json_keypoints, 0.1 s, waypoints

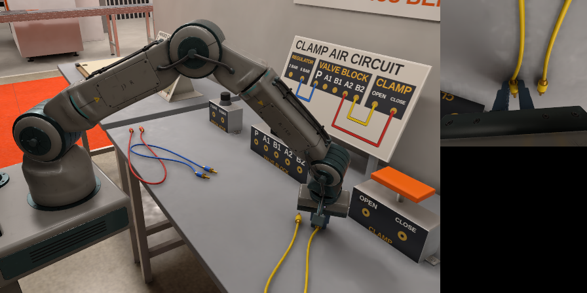R 536 -398 18, 27 19 -94, -56 83 0, 15. Base. Camera -94 -787 599, 56 69 -46, 78 -63 -1
{"arm": {"points": [503.1, -420.6, 131.0, 545.8, -412.7, 17.8, 526.4, -384.0, 17.8]}, "base": [0.0, 0.0, 0.000]}

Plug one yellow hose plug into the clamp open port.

{"arm": {"points": [504.5, -422.2, 158.7, 543.7, -413.2, 45.3, 533.8, -395.8, 45.0]}, "base": [0.1, 0.0, -0.001]}
